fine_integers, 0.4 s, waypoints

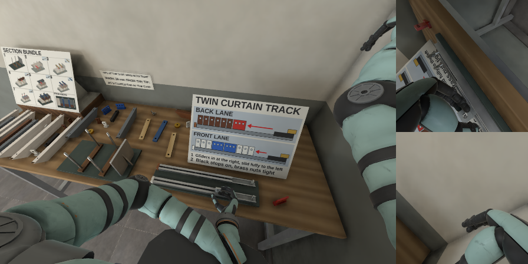R 617 -364 442, 0 0 -100, 100 0 0, 81, tips 13 -10 103, 18 89 104, 3 89 105. L 316 -9 41, 65 63 -41, -65 75 13, 23, tips 13 -20 105, 17 -48 102, 3 -62 105. Base. Head 12 46. Camera 92 16 623, 65 14 -75, 20 -98 -1
61746,-36403,44234,22204,22218,27,8060,1261,-1027,10332,1784,8898,10428,339,8947,10526,31608,-868,4149,-6277,19475,5825,2282,1261,-1968,10475,1719,-4783,10214,332,-6236,10483,0,0,0,2011,8005

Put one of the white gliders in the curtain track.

61889,-36479,44108,22212,22222,5,8060,1259,-1023,10334,1785,8896,10429,338,8945,10527,31905,-915,4097,-6286,19476,5835,3807,1279,-1785,10470,1819,-7636,10523,329,-6192,10471,4,-5,1,2039,7993
